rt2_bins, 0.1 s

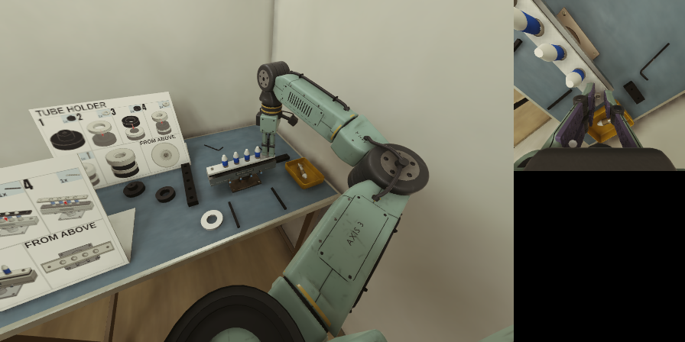R 723 -211 119, 0 0 -100, 85 -53 0, 15. Base. Head -16 43. Camera 236 -23 495, 70 -20 -68, -28 -96 0

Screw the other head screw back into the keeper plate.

0 128 128 128 128 128 173 223 128 128 128 128 128
